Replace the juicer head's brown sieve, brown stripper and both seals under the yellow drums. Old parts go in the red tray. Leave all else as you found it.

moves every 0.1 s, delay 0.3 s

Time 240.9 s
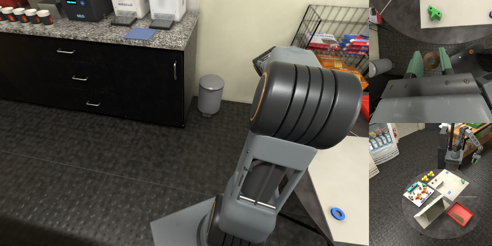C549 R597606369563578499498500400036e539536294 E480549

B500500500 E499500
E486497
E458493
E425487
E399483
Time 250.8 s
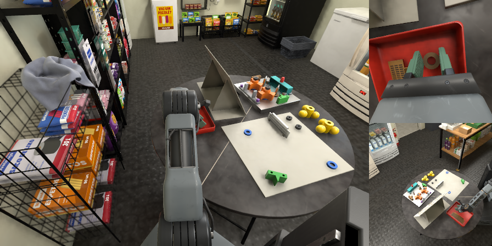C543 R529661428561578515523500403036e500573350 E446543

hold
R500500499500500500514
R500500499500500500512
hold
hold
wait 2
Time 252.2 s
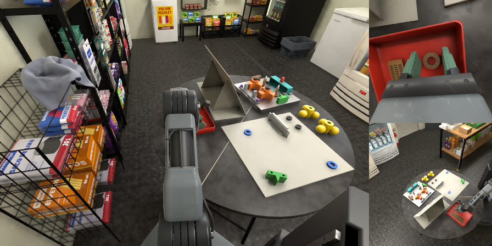C543 R529661428561578515523500403048e500573350 E446543

R509469482
R512479473
R514486467
R519491467
R524493470499502500500
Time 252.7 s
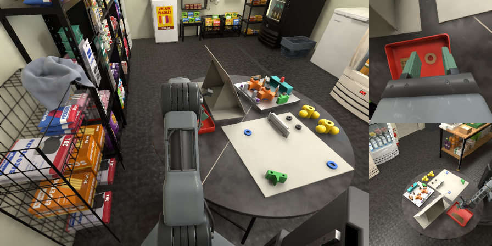C543 R530643424561578515523501403048e501562342 E446543

R531498476499504500500
R538502482500506500500
R542505487500508500500
R543506488500508500500
R542506488500507499500
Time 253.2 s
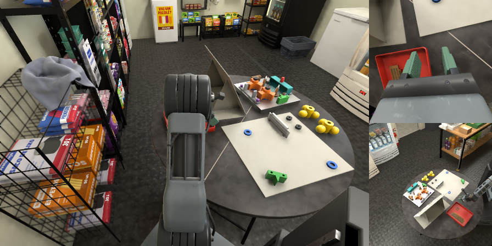C543 R541639409561578513521500402048e506551331 E446543

R542505489500507499500
R540506493500507500500
R539509499500506500500
R538514509
R536516517
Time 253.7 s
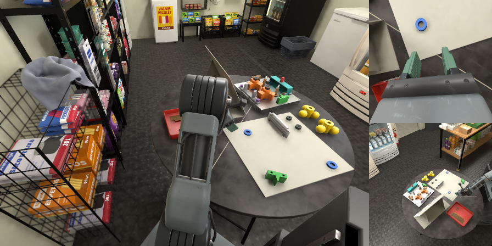C543 R563641402563578505508500400048e515553331 E446543

R532515518
R526512516
R519510512
R512508509
R507505505
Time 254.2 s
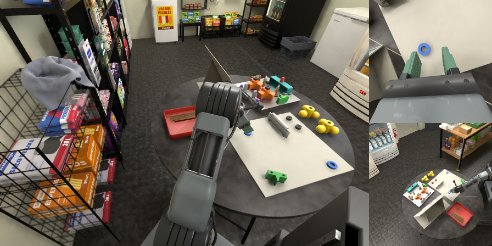C543 R583648406562578501502500400048e525563338 E446543

R504502504
R502501502500500500500
hold
R500500500
hold
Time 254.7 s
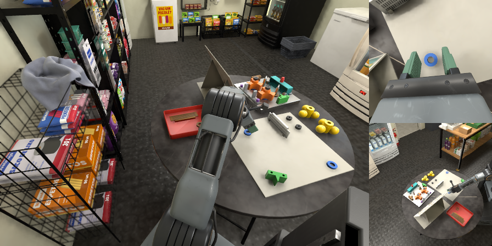C543 R589652410563578502502500400048e529569342 E446543

hold
hold
hold
R499500501
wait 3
R500502500
R499505500500500500503
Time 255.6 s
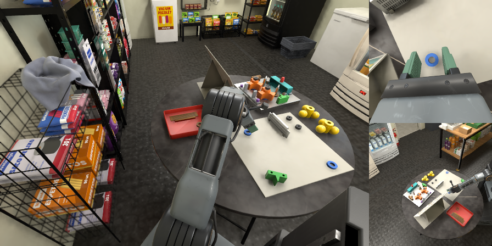C543 R589652411563578501502500400048e529569342 E446543

R499508501
R499509502
R499509502500500500495
R499508501
R500507501
R500505500
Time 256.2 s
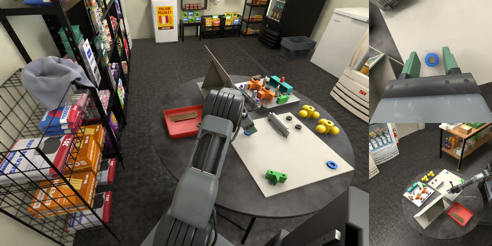C543 R589655411563578501502500400051e529571343 E446543

R500503500
hold
R500501500
hold
hold
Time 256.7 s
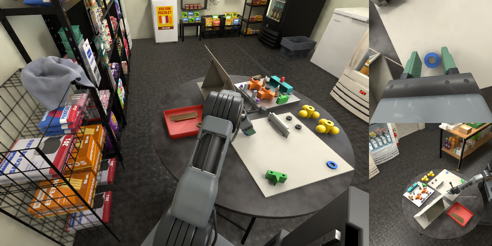C543 R589658411563578501502500400046e529572344 E446543

hold
R500500500
R500501500
R500503501
R500504501
R500504500
R500503499
R500503499
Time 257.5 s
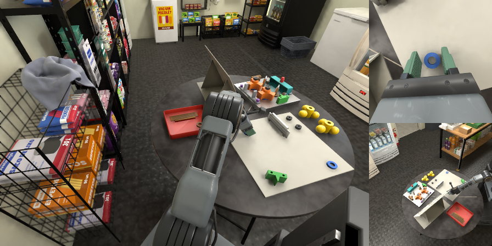C543 R589659412563578501502500400046e529573345 E446543

R501504500
hold
R500502500
hold
hold
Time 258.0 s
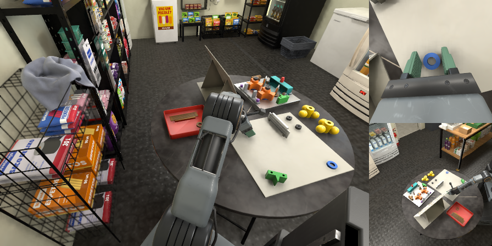C543 R589661412563578502502500400046e530574345 E446543

R500503500500500500496
hold
hold
R500503500500500500506
hold
hold
R500503500500500500490
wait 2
R500503500500500501460
hold
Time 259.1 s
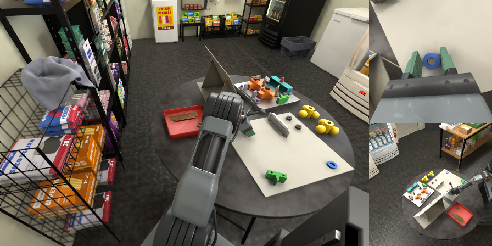C543 R589661412563578502502500400043e530574345 E446543

hold
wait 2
R500494500
R498485499500500500500
R495470497
R490462495500499500500
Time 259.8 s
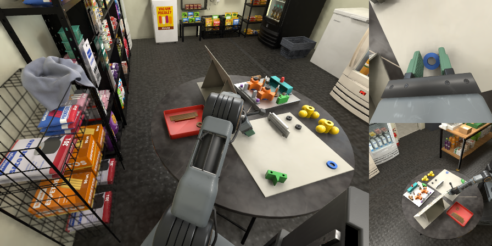C543 R589661412563578502502500400036e530574345 E446543

R483463491500497500500
R476468488500494500500
R471471486500493500500
R470472485499493500500
R470472485499493500500
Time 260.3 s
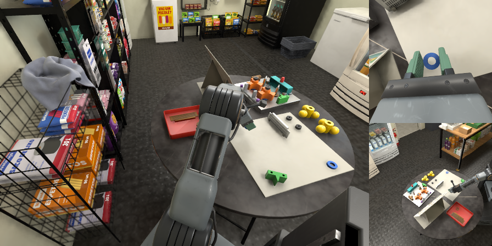C543 R585647409562578503504501400036e526564339 E446543

R470471485500493500500
R467472487500493500500
R464475489500493500500
R461480492499492501500
R460483494499492501500
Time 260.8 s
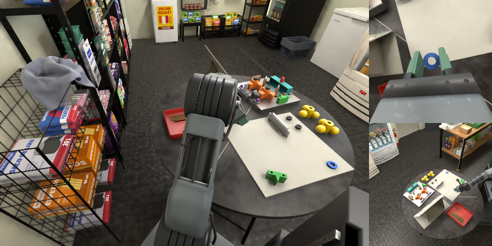C543 R569631402562578512518501402036e516549325 E446543

R458486496500493500500
R457487498500493500500
R457488499500493500500
R457488499499493501500
R456489499500492501500
